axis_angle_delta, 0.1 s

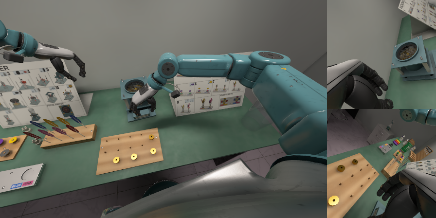R 451 -39 140, 1 1 -100, 4 100 1, 45, tips 15 14 125, 21 74 125, 4 75 125. L 634 189 253, 0 0 -100, -59 80 0, 19, tips 15 -30 125, 21 -64 126, 4 -64 125. Base. Head -19 53. Camera 155 -24 531, 57 -20 -80, -33 -95 0

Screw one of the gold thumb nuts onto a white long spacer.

right position: -4.1 0.1 -2.6; rotation: -0.16 0.05 0.99 3.0; gripper: 3.9; thumb: 0.0 0.2 0.0; index: 0.0 -0.1 0.0; middle: 0.0 -0.2 0.0
left position: 0.0 0.0 0.0; rotation: -0.95 -0.29 -0.15 0.1; gripper: 1.9; thumb: 0.0 0.0 0.0; index: 0.0 0.0 0.0; middle: 0.0 0.0 0.0
base: 0.0 0.0 0.0
head: 0.1 0.0
